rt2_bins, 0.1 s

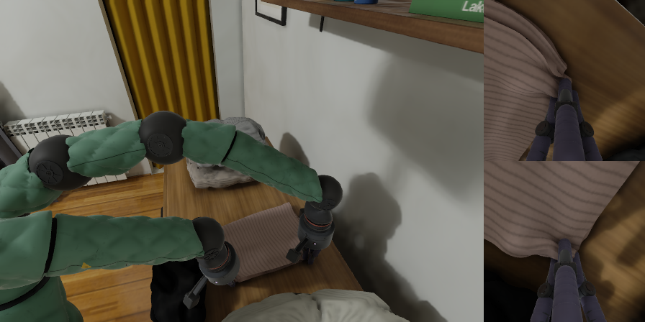R 410 428 17, 1 24 -97, 92 38 11, 8. L 561 590 17, 0 0 -100, 97 26 0, 7. Camera 632 164 645, -44 67 -59, 85 53 -3

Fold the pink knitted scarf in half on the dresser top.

0 127 129 135 128 128 128 245 126 129 135 128 128 128 244
